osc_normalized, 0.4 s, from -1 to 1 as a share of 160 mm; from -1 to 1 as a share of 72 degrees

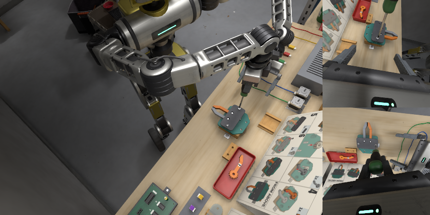R 395 140 236, 0 1 -100, -61 79 1, 29. L 364 225 119, 26 -72 -65, -94 -34 0, 110. Base. Camera 661 -258 881, -49 14 -86, 50 85 -15

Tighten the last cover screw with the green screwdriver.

[-0.008, 0.007, -0.003, -0.003, 0.000, 0.705, 1.00, 0.000, 0.000, 0.000, 0.000, 0.000, 0.000, -1.00, 0.000, 0.000, 0.000]
